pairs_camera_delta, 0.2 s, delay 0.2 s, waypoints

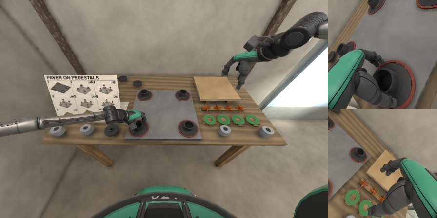R 290 -128 467, 0 66 75, -18 -74 65, 84, tips 15 -3 125, 24 96 126, 6 97 125, -10 40 66, -21 40 59. L -151 95 652, 0 66 75, -55 62 -56, 85, tips 15 3 125, 23 -96 126, 6 -96 125, -10 -40 66, -22 -39 60. Base. Head 0 45. Camera 588, 0 -66 -75

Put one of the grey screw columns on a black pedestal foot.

R: position x=+0 y=+0 z=+0 rotation rx=-0.1 ry=-0.6 rz=-0.4 thumb thumb_x=+0 thumb_y=+0 thumb_z=+0 index index_x=+0 index_y=+0 index_z=+0 middle middle_x=+0 middle_y=+0 middle_z=+0 ring ring_x=+0 ring_y=+1 ring_z=-2 little little_x=+0 little_y=+0 little_z=+0 | L: position x=-1 y=-25 z=-30 rotation rx=-0.1 ry=+0.0 rz=-0.1 grip=+1 thumb thumb_x=+0 thumb_y=+0 thumb_z=+0 index index_x=+0 index_y=+0 index_z=+0 middle middle_x=+0 middle_y=+0 middle_z=+0 ring ring_x=+0 ring_y=+0 ring_z=+0 little little_x=+0 little_y=+0 little_z=+0 | base forward=+0 left=+0 turn_left=+0.0
